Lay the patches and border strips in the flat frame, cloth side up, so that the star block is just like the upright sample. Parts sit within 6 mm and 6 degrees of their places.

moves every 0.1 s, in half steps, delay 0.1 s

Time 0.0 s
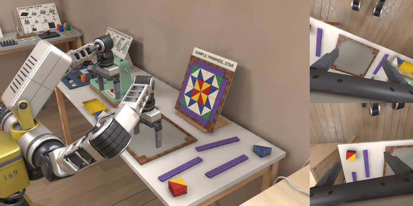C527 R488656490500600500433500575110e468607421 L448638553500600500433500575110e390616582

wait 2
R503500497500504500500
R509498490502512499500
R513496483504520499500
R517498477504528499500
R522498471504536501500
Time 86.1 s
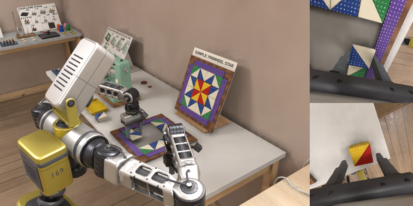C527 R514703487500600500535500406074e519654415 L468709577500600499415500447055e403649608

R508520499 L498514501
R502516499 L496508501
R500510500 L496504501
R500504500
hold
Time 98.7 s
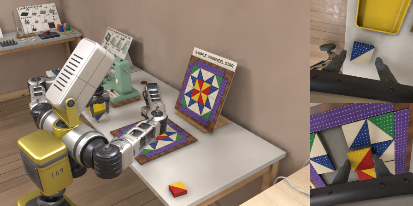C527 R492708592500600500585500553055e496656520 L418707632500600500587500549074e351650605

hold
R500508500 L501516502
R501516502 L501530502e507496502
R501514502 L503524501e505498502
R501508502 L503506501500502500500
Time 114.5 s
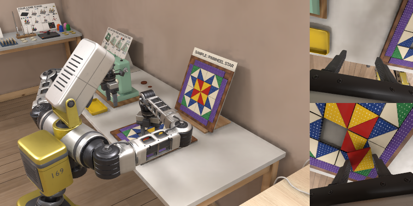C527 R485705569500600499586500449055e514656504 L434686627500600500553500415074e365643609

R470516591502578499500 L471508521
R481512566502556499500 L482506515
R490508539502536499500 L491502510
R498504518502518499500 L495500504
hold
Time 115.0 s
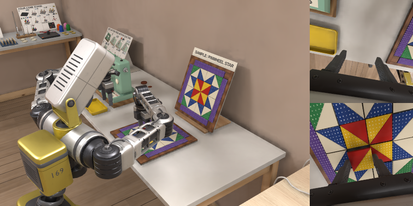C527 R480708585500600499554500416055e502657516 L430688631500600500553500415074e362644609

R501500502
hold
hold
R500508500502500499500
R500516500
R502516499
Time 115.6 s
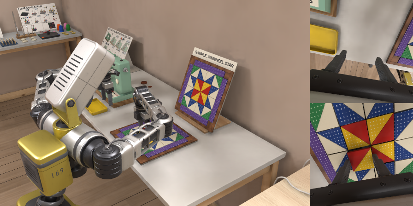C527 R480710585500600501553500415055e502658516 L430688631500600500553500415074e362644609

R500508500
R500502500
R500502500500500500519
hold
R500500500
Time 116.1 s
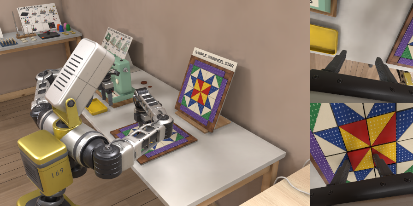C527 R480711585500600500553500415073e502658516 L430688631500600500553500415074e362644609

hold
R500494500
R501466496
R502432489
R512422468
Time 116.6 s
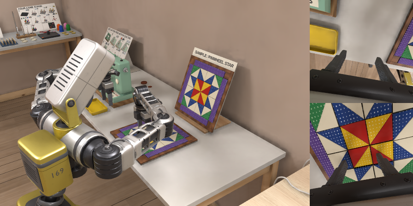C527 R480706584500600501553500415074e502657516 L430688631500600500553500415074e362644609

R521426446
R531436417
R537446394e573464413
R544460377e574466396
R546470370e566470384
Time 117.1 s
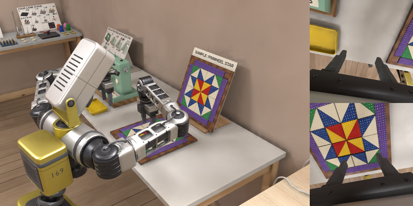C527 R489687560501600501553501415074e520645496 L430688631500600500553500415074e362643609

R546486370e555474373
R546500370
R545506368
R544510370
R539512387
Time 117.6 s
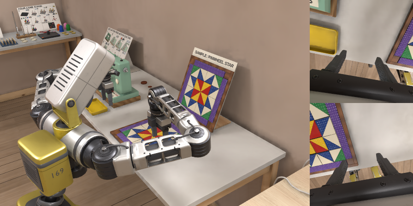C527 R500685528501600501553501415074e530643467 L430688631500600500553500415074e362644609

R533512406
R523510433
R515506459
R506504481
R502502495498500501500
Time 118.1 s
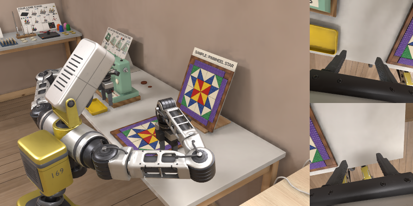C527 R507688508500600501553501415074e530647441 L430688631500600500553500415074e362644609

hold
R500500500
hold
hold
hold
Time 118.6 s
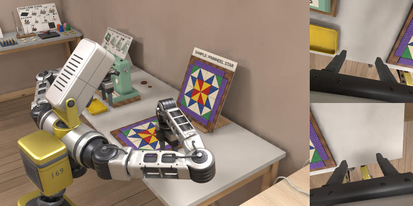C527 R507688508500600500553500415074e529647441 L430688631500600500553500415074e362644609

hold
hold
hold
hold
hold
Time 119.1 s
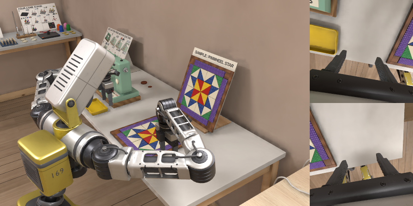C527 R507688508500600500553500415074e529647441 L430688631500600500553500415074e362644609

done
